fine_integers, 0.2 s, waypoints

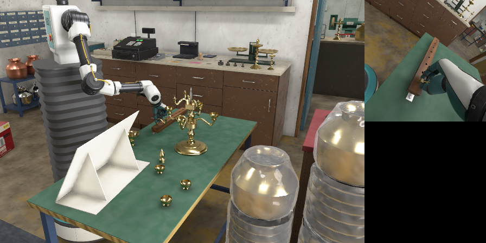R 364 -341 73, -7 11 -99, 86 51 0, 6, tips 16 36 125, 22 61 127, 4 54 125, -10 38 59, -21 38 54. Base. Camera -436 -1866 740, 50 78 -37, 84 -54 -1
36414,-34103,7293,-14937,-26368,-902,624,1617,3611,12547,2171,6107,12702,403,5363,12531,-958,3761,5887,-2132,3765,5407,0,0,0

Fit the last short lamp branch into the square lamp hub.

36447,-34150,9744,-14472,-26679,-891,0,1577,4510,12279,2081,5692,12542,422,4819,12266,-971,3745,5857,-2082,3819,5492,7,1,0
